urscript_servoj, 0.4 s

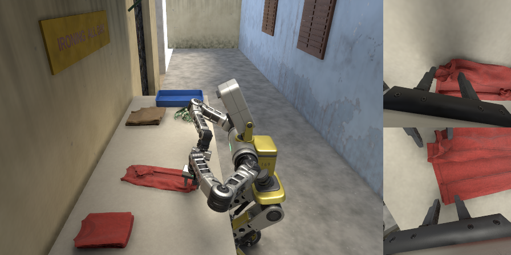R joints 113 22 -97 132 -89 69 30, 292 8 38, 21 23 -95, 97 -17 17, 35. L joints 112 60 -101 137 -79 73 155, 320 147 38, 11 -24 -96, 97 -17 16, 54. Torso joints 232. Base. Camera 286 1227 923, 3 -89 -45, -100 -3 -1
servoj([1.9771, 0.3820, -1.6981, 2.3044, -1.5563, 1.1980, 0.5252]) # right
rq_move(174) # right
servoj([1.9590, 1.0514, -1.7571, 2.3849, -1.3791, 1.2732, 2.6999]) # left
rq_move(131) # left
set_torso([0.232])
set_base([0.000, 0.000, 0.0000])

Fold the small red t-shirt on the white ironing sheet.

servoj([1.9527, 0.3764, -1.7245, 2.3117, -1.6010, 1.1832, 0.5372]) # right
servoj([1.9315, 1.0546, -1.7743, 2.3919, -1.4200, 1.2514, 2.7083]) # left
